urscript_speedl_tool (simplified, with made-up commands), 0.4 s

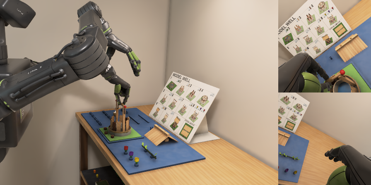R -60 209 1034, 0 100 0, 99 0 15, 96, tips 15 -12 123, 21 106 124, 4 106 125, -13 107 122, -28 104 102. L -65 422 1360, -1 100 0, -91 -1 -42, 0, tips 15 -37 125, 16 -57 126, 6 -44 69, -10 -41 61, -21 -40 55. Base. Camera 601, 1 26 96, 100 -4 0

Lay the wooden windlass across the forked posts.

right: speedl(in_tool([0.000, 0.000, 0.000, 0.00, 0.00, 0.00]), a=5)
right: rq_move(0)
right: set_thumb([0.000, 0.000, 0.000])
right: set_index([0.000, 0.000, 0.000])
right: set_middle([0.000, 0.000, 0.000])
right: set_ring([0.000, 0.000, 0.000])
right: set_little([0.000, 0.000, 0.000])
left: speedl(in_tool([0.001, 0.001, 0.019, 0.00, 0.00, 0.00]), a=5)
left: rq_move(255)
left: set_thumb([-0.002, 0.001, 0.000])
left: set_index([0.002, -0.004, 0.000])
left: set_middle([0.000, 0.000, 0.004])
left: set_ring([-0.002, 0.000, 0.003])
left: set_little([-0.001, 0.000, 0.003])
set_base([0.000, 0.000, 0.000])
